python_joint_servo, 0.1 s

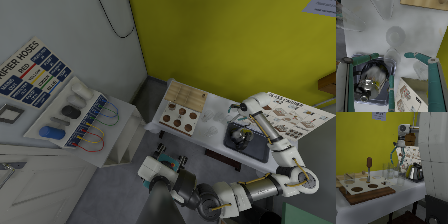R joints 108 52 -99 104 96 -88 68, 617 -273 128, 0 0 -100, 96 -29 0, 88, tips 0 -50 199, 44 25 199, -43 25 199. Torso joints 257. Base. Camera 134 19 995, 31 18 -93, 48 -88 -1
arm.servo_j([1.884, 0.903, -1.725, 1.812, 1.680, -1.545, 1.193])
arm.gripper.move(0.088)
arm.move_thumb(0.000, -0.050, 0.199)
arm.move_index(0.044, 0.025, 0.199)
arm.move_middle(-0.043, 0.025, 0.199)
torso.move(0.257)
base.move(0.000, 0.000, 0.000)

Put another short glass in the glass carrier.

arm.servo_j([1.856, 0.899, -1.733, 1.818, 1.657, -1.518, 1.203])
